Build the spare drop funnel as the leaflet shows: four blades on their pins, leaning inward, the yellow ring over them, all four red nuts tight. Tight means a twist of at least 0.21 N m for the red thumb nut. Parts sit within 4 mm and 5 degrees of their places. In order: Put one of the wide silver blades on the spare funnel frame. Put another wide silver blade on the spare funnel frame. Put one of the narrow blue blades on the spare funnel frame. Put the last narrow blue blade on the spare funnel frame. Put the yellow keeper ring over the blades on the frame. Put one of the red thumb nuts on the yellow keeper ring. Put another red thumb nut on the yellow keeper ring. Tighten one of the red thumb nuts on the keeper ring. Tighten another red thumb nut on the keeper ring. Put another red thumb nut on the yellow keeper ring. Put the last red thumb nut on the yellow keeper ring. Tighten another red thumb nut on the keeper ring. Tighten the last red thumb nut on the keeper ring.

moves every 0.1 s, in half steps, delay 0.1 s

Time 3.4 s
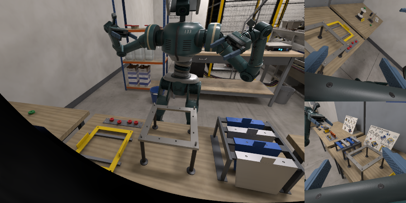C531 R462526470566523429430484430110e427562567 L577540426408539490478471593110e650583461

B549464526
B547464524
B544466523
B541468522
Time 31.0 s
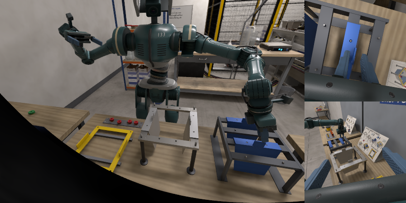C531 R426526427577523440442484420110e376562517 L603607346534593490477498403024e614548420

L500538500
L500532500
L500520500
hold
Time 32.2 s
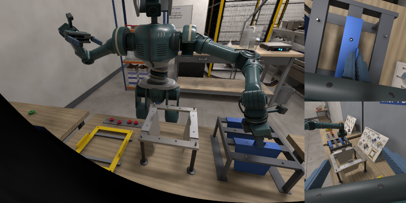C531 R426526427577523440442484420110e376562517 L603614346534593491477499403004e613550419

hold
L500490500
L500478500e504486500
L500454500
L500434500
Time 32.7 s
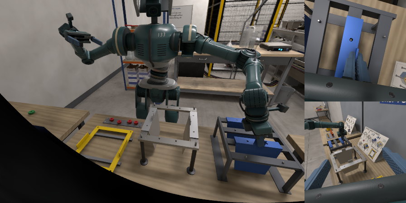C531 R426526427577523440442484420110e376562517 L603612346534593491477499403004e614549419

L500408500
L500394500
L500386500
L500388500
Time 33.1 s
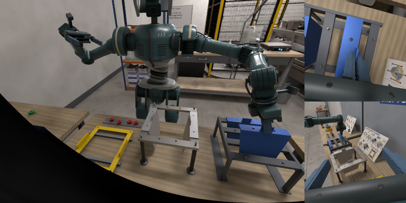C531 R426526427577523440442484420110e376562517 L603592346534593490477499403004e615543420

L498388500
L492390502
L476406506500506498500
L462430510500512498500
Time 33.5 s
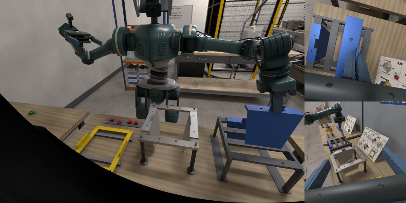C531 R426526427577523440442484420110e376562517 L602569346534593490476499403004e615537418

L464460506500524500500
L476482504500534500500
L482494502500538500500
L478494502500538500500
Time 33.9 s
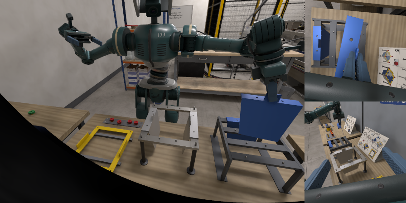C531 R426526427577523440442484420110e376562517 L596562348533593484458499409004e614535417

L472496504500540500500
L468496506500540500500
L464498508500538500500e512494510
L462498508500538500500
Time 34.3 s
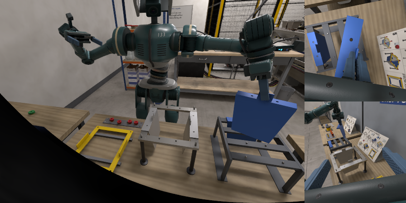C531 R426526427577523440442484420110e376562517 L590561349527593475434498425004e617535420

L462498508500540500500
L460498508500540500500
L460500508500538500500
L460500508500538500500
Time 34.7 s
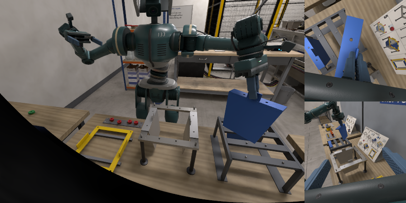C531 R426526427577523440442484420110e377562517 L581561351517593467414498450004e618534422

L460498508500540500500
L460498510500540500500
L462498510500538500500
L460498510500538500500
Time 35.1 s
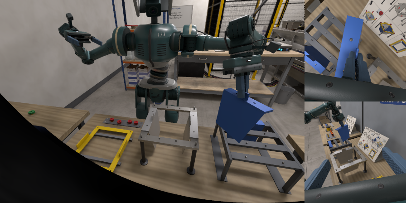C531 R426526427577523440442484420110e377562517 L574561352509593463404499473004e619535423

L460498510500540500500
L460500510500540500500
L462498510500538500500
L460498510500538500500
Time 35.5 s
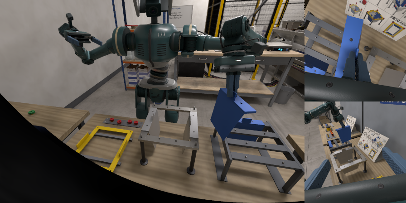C531 R426526427577523440442484420110e377562517 L565561354498593462400499501004e619535423

L460498512500540500500
L460498512500540500500
L460498512500540500500
L460498512500538500500
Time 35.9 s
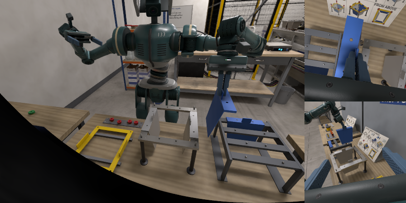C531 R426526427577523440442484420110e377562517 L557561357488592464405499530004e618535422

L460500512500538502500
L460498512500540500500
L460498512500540500500e490496488
L460498512500538500500e490496488
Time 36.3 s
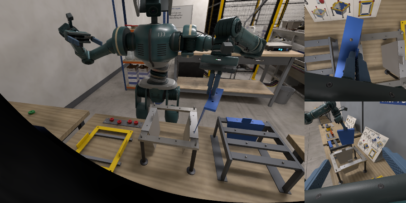C531 R426526427577523440442484420110e377562517 L549561359478592469417499556004e616536420

L462498514500538500500e492498490
L462498514500540500500
L462498512498540502500
L462500512500538500500
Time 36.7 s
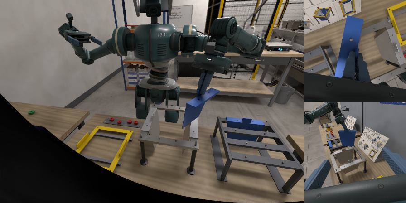C531 R426526427577523440442484420110e376562517 L540561362470592476436499577004e614536417

L462498514500538500500
L462496514500540500500
L464498514500540500500
L464500514500538500500
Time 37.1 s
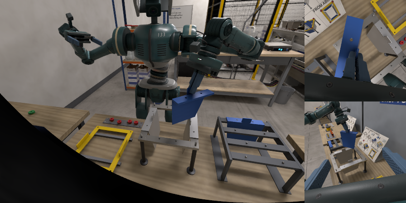C531 R426526427577523440442484420110e376562517 L532561364464592485461499592004e610537414

L462500514500538500500
L464498514500540500500
L466498514500540500500
L470500512500538500500
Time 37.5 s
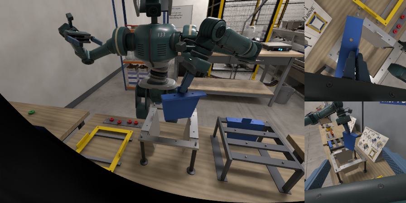C531 R426526427577523440442484420110e376562517 L525561367462592496489500599004e605537409

L474504512500538502500
L476508510500538502500
L474526512498530500500
L470546512498522500500
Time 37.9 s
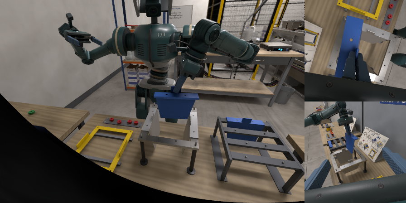C531 R426526427577523440442484420110e376562517 L519562370461592506516500599004e600538405

L478576508500512500500
L490598502
L498610500
L502606500
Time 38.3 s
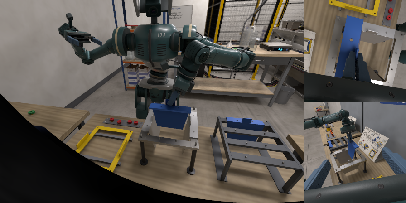C531 R426526427577523440442484420110e376562517 L515580371462592509523500597004e598545405

L502590500
L502568500
L500536500
L500512502e500498500
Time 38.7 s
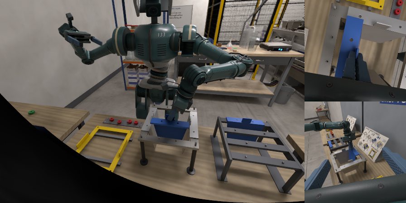C531 R426526427577523440442484420110e376562517 L515597370462592509523500597004e599552407

hold
hold
hold
hold
L494504478
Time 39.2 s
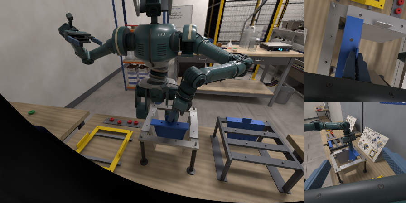C531 R426526427577523440442484420110e377562517 L515598371462592509523500597004e599552407

L490510456
L489514444500500498500
L489514448
L492514462
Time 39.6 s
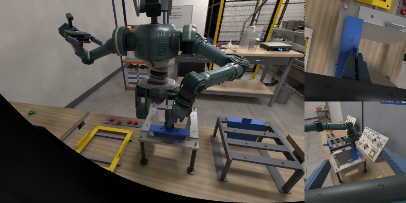C531 R426526427577523440442485420110e377562517 L513600362463592509523500597004e594553405

L496514478
L498514490
L498516496
L500516498
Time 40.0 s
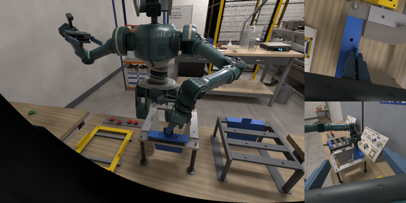C531 R426526427577523440442484420110e377562517 L512604357463592509523500597004e589555403

L500514500
L500514500
L500512500
L502506500
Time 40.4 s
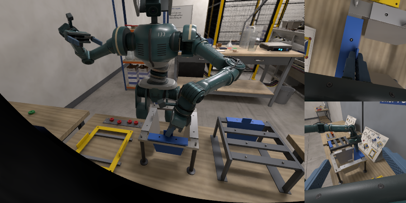C531 R426526427577523440442484420110e377562517 L512607357463592509523500597004e589556403

hold
hold
L500500500
L500500500500500498520
hold
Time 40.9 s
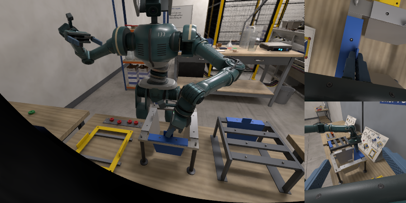C531 R426526427577523440442484420110e377562517 L512607357462592508523500597005e589556403

hold
hold
hold
hold
L500472500
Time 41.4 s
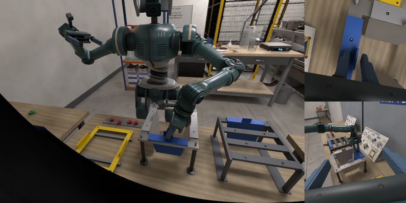C531 R426526427577523440442484420110e377562517 L512607357463593508523500597024e588556403

L504444502
L526430506
L552438515
L580460521500500498500
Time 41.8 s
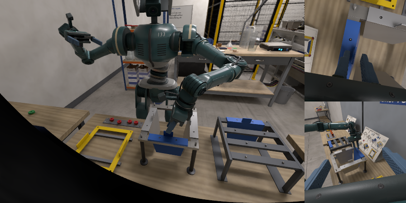C531 R426526427577522440442484420110e377562517 L516596358463593508523500597024e594551404

L598486527
L606500529500500498500
L606502529
L606500529500500498500
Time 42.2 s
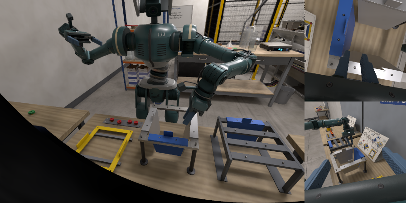C531 R426526427577522440442484420110e377562517 L533593363464593507523501597024e606549412

L606500529
L606500529
L606502529502500498500
L604502529500500496500
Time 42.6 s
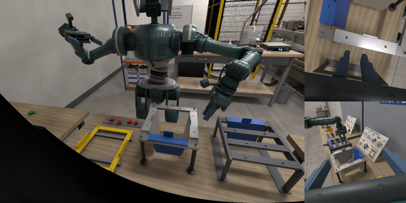C531 R426526427577522440442484420110e377562517 L556593368465594507522501597024e620545425

L606502529
L606500529
L606500527500500498500
L606500527
